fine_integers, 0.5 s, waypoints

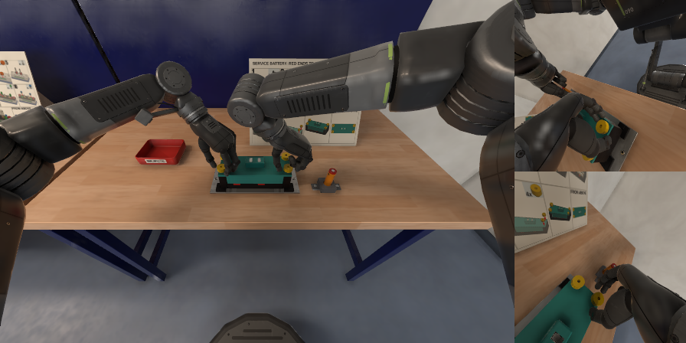R 510 -85 86, 1 1 -100, 16 -99 -1, 34, tips 15 22 124, 24 71 125, 6 71 125, -10 40 65, -21 39 60. L 509 103 84, 0 -1 -100, 48 88 -1, 34, tips 15 -22 124, 24 -72 126, 6 -71 125, -10 -40 66, -22 -39 59. Base. Head 0 36. Camera 166 2 414, 70 0 -71, 0 -100 0
51032,-8453,8575,-31249,-2515,-157,3409,1494,2209,12426,2360,7126,12537,646,7110,12506,-957,3994,6543,-2117,3922,5961,50863,10300,8438,7721,30380,-136,3417,1528,-2230,12393,2361,-7161,12553,645,-7133,12527,-981,-4000,6579,-2176,-3863,5923,0,0,0,16,6214

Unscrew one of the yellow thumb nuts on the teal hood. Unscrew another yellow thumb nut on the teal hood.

50953,-8504,8471,-30802,6052,-84,3464,1417,2190,12429,2350,7176,12541,650,7229,12538,-959,3998,6557,-2094,3924,5963,50888,10178,8478,15742,27234,3,3480,1536,-2203,12393,2451,-7151,12557,644,-7188,12525,-983,-4007,6566,-2158,-3863,5925,62,97,0,22,6209
